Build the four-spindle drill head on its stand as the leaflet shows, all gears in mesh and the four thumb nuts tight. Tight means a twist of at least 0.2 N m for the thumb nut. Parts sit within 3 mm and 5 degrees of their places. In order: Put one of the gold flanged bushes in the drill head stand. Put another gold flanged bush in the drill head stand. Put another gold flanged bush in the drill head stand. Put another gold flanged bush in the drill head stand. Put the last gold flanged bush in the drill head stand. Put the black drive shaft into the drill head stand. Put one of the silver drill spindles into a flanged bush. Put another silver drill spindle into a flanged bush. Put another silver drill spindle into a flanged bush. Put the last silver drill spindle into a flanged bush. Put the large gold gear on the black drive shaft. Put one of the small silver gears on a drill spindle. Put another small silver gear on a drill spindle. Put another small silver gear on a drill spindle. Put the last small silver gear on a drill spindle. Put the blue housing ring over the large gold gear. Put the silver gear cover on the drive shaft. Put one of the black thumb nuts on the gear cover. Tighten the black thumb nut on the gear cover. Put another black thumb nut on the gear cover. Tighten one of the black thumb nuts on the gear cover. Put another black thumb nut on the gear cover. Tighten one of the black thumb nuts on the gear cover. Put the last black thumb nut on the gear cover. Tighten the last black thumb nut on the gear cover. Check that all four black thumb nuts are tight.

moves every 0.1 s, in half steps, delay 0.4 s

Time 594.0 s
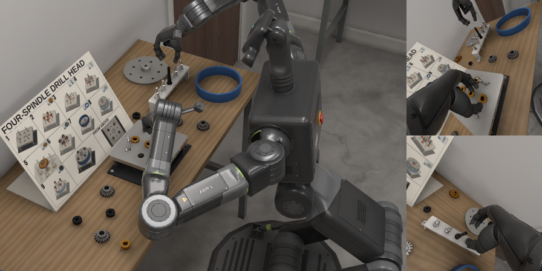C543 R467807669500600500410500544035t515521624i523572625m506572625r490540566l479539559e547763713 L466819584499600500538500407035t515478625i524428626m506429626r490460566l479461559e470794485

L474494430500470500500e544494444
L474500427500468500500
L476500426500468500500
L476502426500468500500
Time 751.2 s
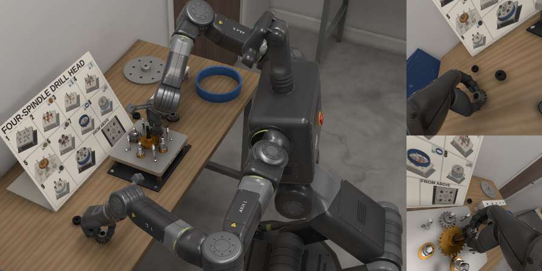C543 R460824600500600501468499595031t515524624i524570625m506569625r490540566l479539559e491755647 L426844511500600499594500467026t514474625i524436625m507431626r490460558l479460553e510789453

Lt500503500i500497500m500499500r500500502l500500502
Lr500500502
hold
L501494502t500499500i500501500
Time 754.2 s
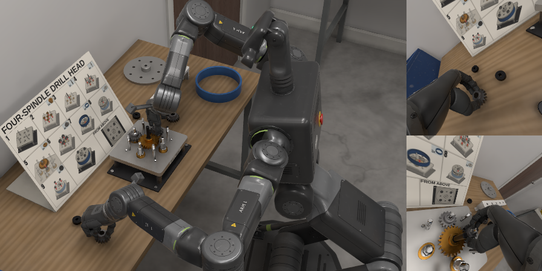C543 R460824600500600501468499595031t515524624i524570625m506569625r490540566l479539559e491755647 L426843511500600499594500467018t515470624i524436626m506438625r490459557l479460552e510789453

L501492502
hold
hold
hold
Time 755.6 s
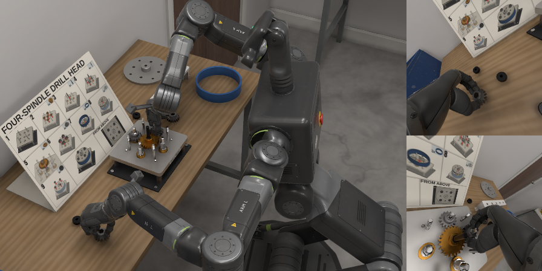C543 R460824600500600501468499595031t515524624i524570625m506569625r490540566l479539559e491755647 L426841511500600499594500467018t515470624i524436626m506438625r490458556l478458551e510789453

R503456503e523460493 L511442531500492500500
R504454507e524460498 L515444542500488500500
R506460516500502500500e526462499 L519458550499484498500
R511470528500508500500e523468509 L519456555500484500500
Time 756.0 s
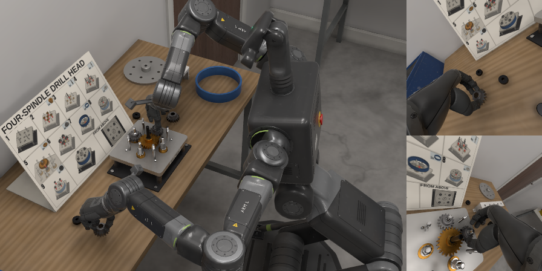C543 R460819600500600500468499595031t515524624i524570625m506569625r490540566l479539559e493752647 L426834512500600499594500467018t515470624i524437626m506438625r490458556l478458551e510789453

R514486538500514500500 L519458555500484500500
R514494544500516500500 L519456555500484500500
R512496545500516500500 L519456552500484500500
R515500545500516500500 L519454552500484500500e462462530
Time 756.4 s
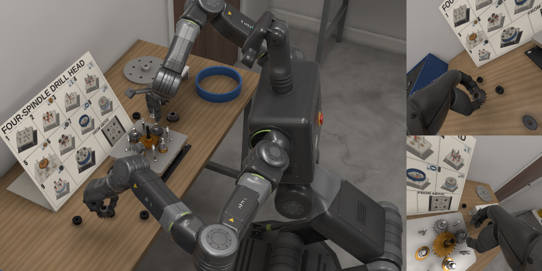C543 R460810602499600501469499595031t515524624i524570625m506569625r490540566l479539559e498743647 L429824520500600499597500476018t515470624i524437626m506438625r490458556l478458551e506785455

R518502545500516500500 L520456554500484500500e463454534
R517506544499516498500 L519462555500484500500
R515510542499516498500t500499500i500501500m500502500 L519470555499482498500
R514512541500516500500 L521474558500480500500
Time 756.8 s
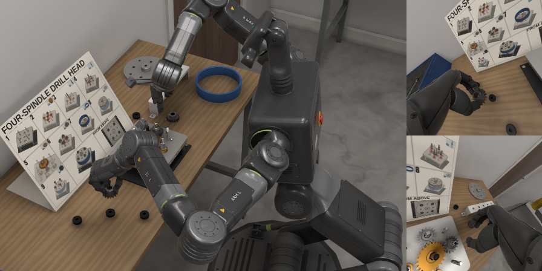C543 R463809611500600500480500598031t515524624i524570625m506569625r490540566l479539559e501741653 L433816531500600500599500488018t515470624i524437626m506438625r490458556l478458551e498779459

R514516541500518500500t500498500i500502500 L524482561500478500500
R514520538500518500500 L527486562500478500500
R512522535500518500500t500498500i500502500m500502500e503504516 L527488562500478500500
R512526535500518500500e508496509 L525490563500478500500
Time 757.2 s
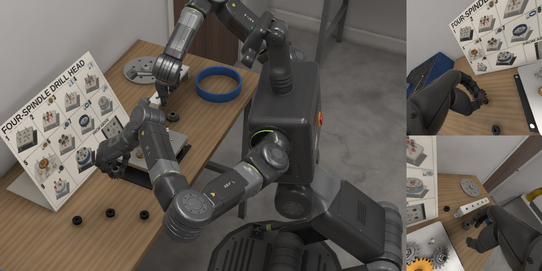C543 R466811619500600500492500600032t515523624i524570625m506570625r490540566l479539559e503742660 L436809543500600500600500501018t515470624i524437626m506438625r490458556l478458551e490770467

R510524536500518500500t500498500i500502500e511490506 L524492564500478500500
R513524536500518500500e509496511 L524494564499478498500
R513524536500518500500t500498500m500501500 L525494563500480500500
R513530534500516500500 L525498563500488500500e478472575
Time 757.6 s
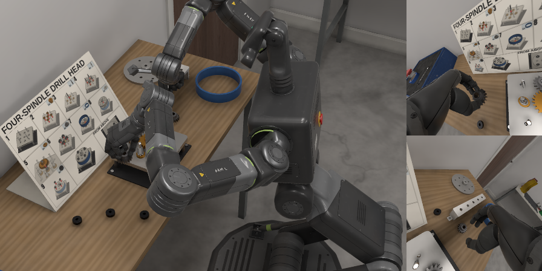C543 R468816627500600500505500600035t515522624i524572625m506572625r490540566l479539559e504743665 L441807555500600500599500517018t515470624i524437626m506438625r490458556l478458551e481762479

R511532531500514500500 L525502560
R507532518 L521514548
R504532507500504500500 L516524534500500500500
R500522500 L507524518
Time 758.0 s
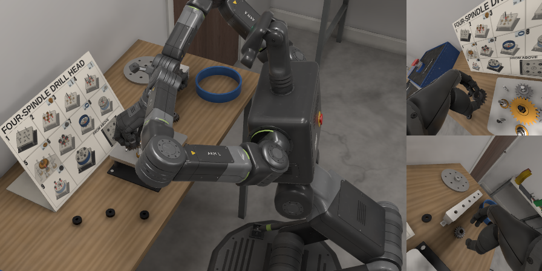C543 R470822635500600500518500598039t515520624i524574625m506574625r490540566l479539559e505742668 L446806568500600500595500531018t515470624i524437626m506438625r490458556l478458551e474755496

R500514500 L504516505
R503506500 L502508499
R503500500
hold
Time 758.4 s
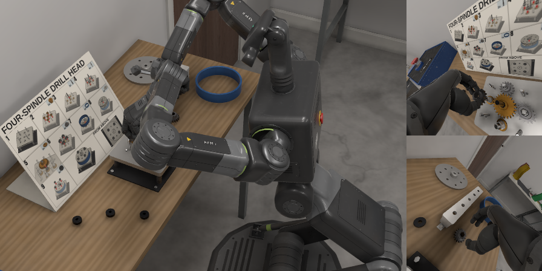C543 R471829638500600500523500597039t514519624i524574625m506574625r490540566l479539559e504745670 L450810578500600499595500532018t515470624i524437626m506438625r490458556l478458551e470753507

hold
hold
hold
R502498499 Lt500483495i498511496m500508497r500499500
hold
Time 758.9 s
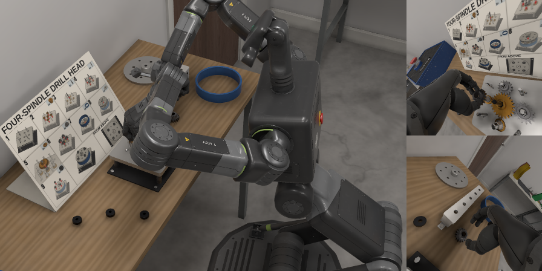C543 R471830638500600500523500597039t514519624i524574625m506574625r490540566l479539559e503746670 L449812578500600499595500532018t515470624i524437626m506438625r490458556l478458551e469754508

R502498499
hold
hold
Ri500501500
Rt501497501i499505501m500496498 Lt503482495
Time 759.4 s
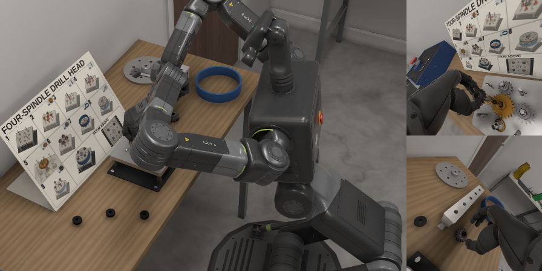C543 R470830638500600500523500597039t514519624i524574625m506574625r490540566l479539559e503746670 L449812578500600499595500532018t514471624i523437625m506438625r490457556l478458551e469754508

Rt500487502i496515502m499483487
Rt500477500i495524500m499471468
Rt500474498i494522498m500476459
Rt500481497i494516496m501488465
Ri496508498m501498481
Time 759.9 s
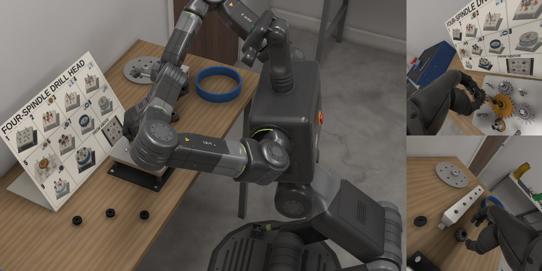C543 R470830638500600500523500597042t515517625i524577626m506571624r490540566l479539559e503746670 L449812578500600499595500532018t514471624i523437625m506438625r490457556l478458551e469754508

Ri498504499m501500492
hold
hold
R503500500t501501501i500498501
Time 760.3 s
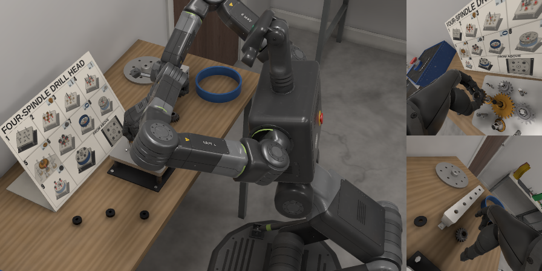C543 R470830638500600500523500597068t515490624i516603624m506543579r490540566l479539559e503746670 L449812578500600499595500532018t514471624i523437625m506438625r490457556l478458551e469754508

R503502500t501506502
R503506500t500506501i500496501
R503510500t500506501i500493501
R503514500t500504500i500493501
R503518500t500506500i500492500
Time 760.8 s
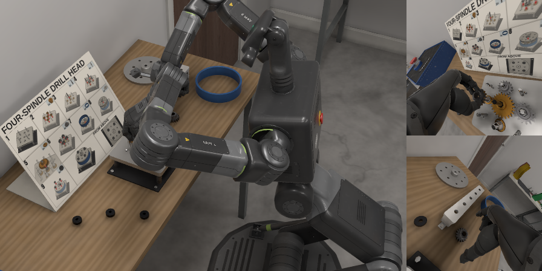C543 R470830638500600500523500597071t515488623i515605624m506544574r490540566l479539559e503747670 L449812578500600499595500532018t514471624i523437625m506438625r490457556l478458551e469754508

R503518500t500511500i500489500
R501518502t500511500i500488500
R501516502t500510500i500488500
R502518499t500510500i500488500
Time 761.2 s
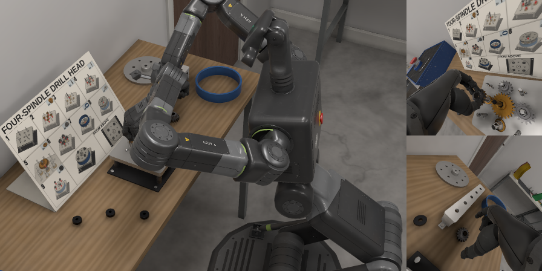C543 R471833638500600500524500597060t515496625i515597625m506544574r490540566l479539559e502748670 L449812578500600499595500532018t514471624i523437625m506438625r490457556l478458551e469754508

R502518499t500510500i500495500
R503518500t500509500i500495500
R503514500t500499500
R503512500t500504499i500490499m500500498r500500499l500500499
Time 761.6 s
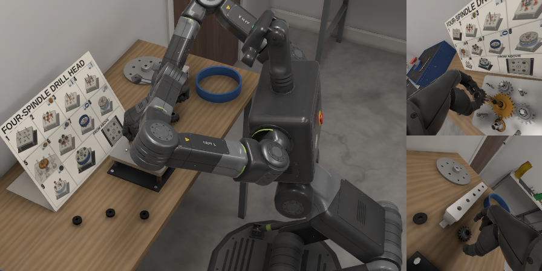C543 R471837638500600500523500597041t515508625i515584625m506544574r490540566l479539559e501750670 L449812578500600499595500532018t514471624i523437625m506438625r490457556l478458551e469754508

R502506499t500502500i500497500m499500500r500500501l501500500
Rt500505499i500496499m499500500r501500500
Rt501512498i501491498m500500498r500500498l500500498
R501498502t500501500i500502500m500500501r500500501l500500501
